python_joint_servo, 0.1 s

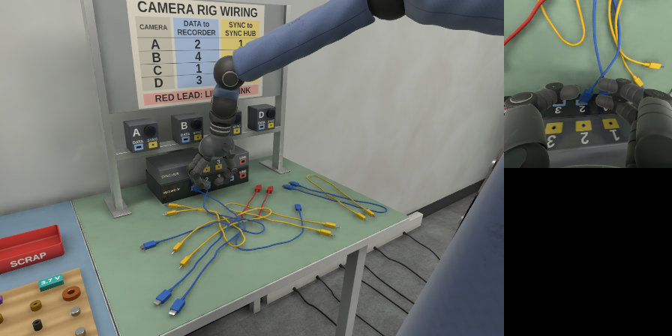R joints 101 18 -125 80 -50 12 63, 932 -64 847, 13 13 -98, -3 99 13, 27, tips 0 -25 158, 15 24 160, -15 24 160. Torso joints 704. Base. Camera 63 336 1296, 78 -50 -38, -53 -85 2
arm.servo_j([1.766, 0.320, -2.190, 1.389, -0.868, 0.217, 1.108])
arm.gripper.move(0.027)
arm.move_thumb(0.000, -0.025, 0.158)
arm.move_index(0.015, 0.024, 0.160)
arm.move_middle(-0.015, 0.024, 0.160)
torso.move(0.704)
base.move(0.000, 0.000, 0.000)

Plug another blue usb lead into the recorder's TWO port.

arm.servo_j([1.754, 0.312, -2.183, 1.349, -0.864, 0.245, 1.090])
arm.move_index(0.015, 0.023, 0.160)
